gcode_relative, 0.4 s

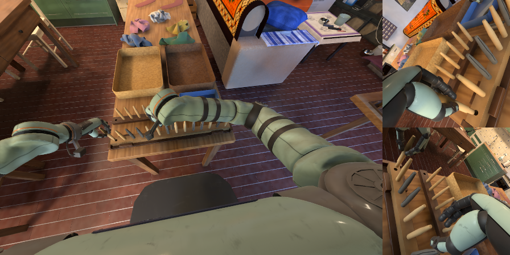R 401 71 158, 0 -1 -100, 82 57 -1, 26, tips 13 20 104, 20 59 106, 5 58 105. L 402 283 119, 4 -2 -100, -90 44 -4, 4, tips 13 -31 104, 19 -47 105, 4 -48 105. Base. Camera 134 -10 595, 45 -10 -89, -16 -99 2

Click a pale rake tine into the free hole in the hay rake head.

T1 G91 G1 X0.8 Y92.5 Z-3.9 A0.3 B0.0 C2.1 S25.9
T2 G91 G1 X-0.3 Y0.1 Z0.2 A-0.1 B0.0 C0.2 S0.0
